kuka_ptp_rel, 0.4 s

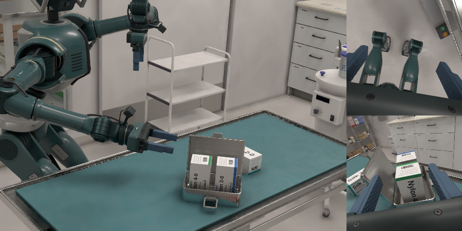R joints 87 96 -105 106 -45 -17 -47, 527 -513 160, 99 -4 -11, -4 -100 0, 74. L joints 104 12 -72 100 -72 107 -87, 352 -8 245, 0 0 -100, 0 -100 0, 110. Torso joints 305. Camera 624 -1929 822, -6 92 -37, 99 9 5

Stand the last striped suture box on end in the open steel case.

END
